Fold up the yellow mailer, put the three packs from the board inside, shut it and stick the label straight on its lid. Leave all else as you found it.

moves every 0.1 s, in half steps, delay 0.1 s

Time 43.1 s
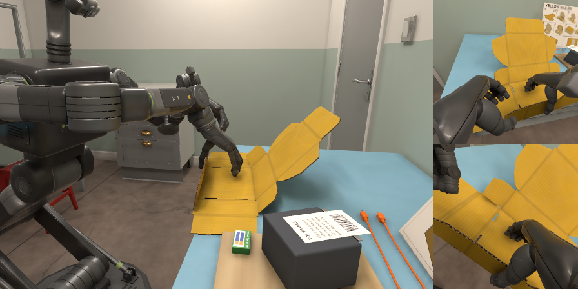C517 R501583464483598506598517505084t515497624i521596625m504597625r488597622l472598606e442525392 L495562497490575434400492506040t515480624i521425625m504424625r487425622l473422609e444576583

L498558473500500500500i500499500m500501500
Rt500501501 L497552478
Rm500499500 L496544482
L497526488
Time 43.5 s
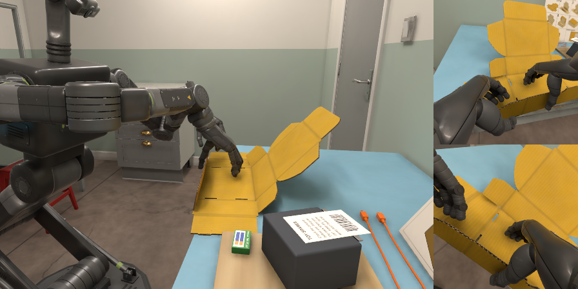C517 R501583463483598506598517505085t515496624i521596625m504597625r488597622l472598606e442525392 L494575492489574434401490505039t515480624i521426625m504425625r487425622l473423609e439582581

L499508494
Rt501502501m500499501
Lt500498500i500502500m500502500r500503500l500502500
Rt500502500 Lt500496500i500505500m500505500r500506500l500504500
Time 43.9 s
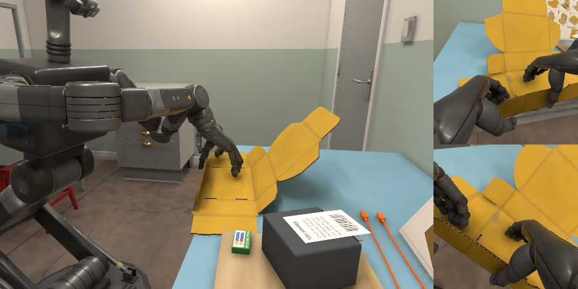C517 R501583463483598506598517505085t515497625i521596625m504597625r488597622l472598606e442525392 L494579491489574434401490505040t515481624i521426625m504425625r487425622l473423609e438583580

Lt500496500l500504500
Lt500496500i500505500m500505500r500506500l500504500
Rm500498501 Lt500497500i500505500m500505500r500506500l500505500
Lt500497500i500505500m500505500r500506500l500505500
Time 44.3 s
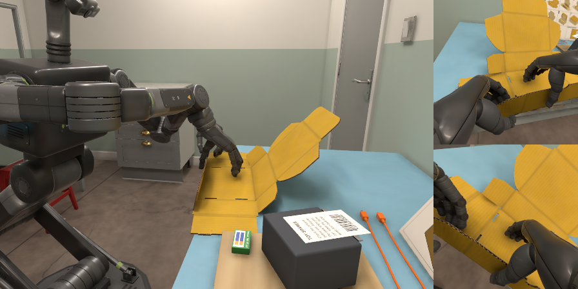C517 R501583463483598506598517505083t515498625i521596625m504597625r488597622l472598606e442525392 L494579491489574434401490505032t515477624i521431625m504430625r487431622l472427609e438583580

Rm500499500 Lt500496500i500505500m500505500r500506500l500505500
Rm500499500 Lt500496500i500505500m500505500r500506500l500505500
Lt500496500i500505500m500505500r500506500l500505500
Rt500499500 Lt500496500i500505500m500505500r500506500l500506500
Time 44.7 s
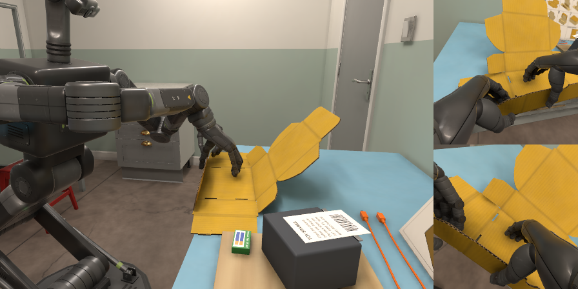C517 R502583463483598506598517505083t515498624i521596625m504596625r488597622l472598606e442525392 L494579491489574434401490505021t515473624i521437625m504436625r487438622l472433609e438583580

Lt500496500i500505500m500505500r500506500l500506500
Lt500496500i500505500m500505500r500506500l500506500
Lt500496500i500505500m500505500l500506500
Rt500501500 Lt500496500i500506500m500505500l500506500
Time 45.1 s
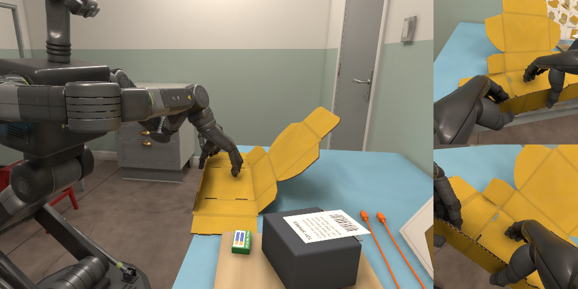C517 R502583463483598506598517505085t515497624i521596625m504596625r488597622l472598606e442525392 L494579491489574434401490505010t515468624i521443626m504443625r487446622l472441609e438583580

Lt500495500m500504500
Lt499495500i500501499m500503500
Lt500499500i500502499m500501500r500501500l501501500
Lt500493498i500507498m500502499r500504500l501504500
